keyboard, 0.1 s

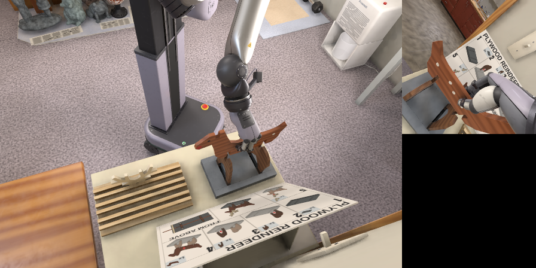R 138 597 339, -2 100 0, 47 1 -88, 5, tips 13 28 105, 18 45 106, 3 45 105, -11 42 103. Base. Camera 794, 3 85 52, 100 -4 0

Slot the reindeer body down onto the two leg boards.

> d1 f3 x4
